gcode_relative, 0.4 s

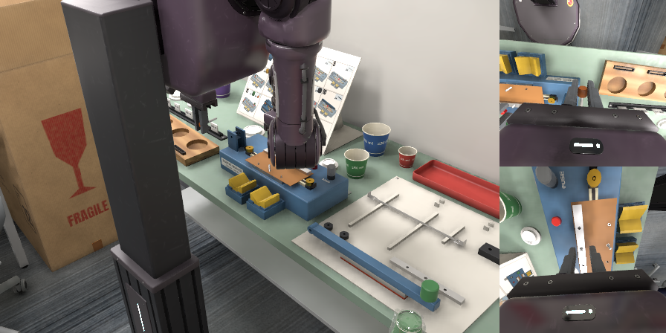R 359 79 107, 0 -1 -100, -100 5 0, 26. L 249 296 146, 0 0 -100, 5 100 0, 17. Base. Camera -478 -742 779, 56 65 -52, 73 -68 -6

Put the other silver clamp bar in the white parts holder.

T1 G91 G1 X0.0 Y5.5 Z-2.8
T2 G91 G1 X0.0 Y0.0 Z0.0 A0.0 B0.0 C0.0 S0.0
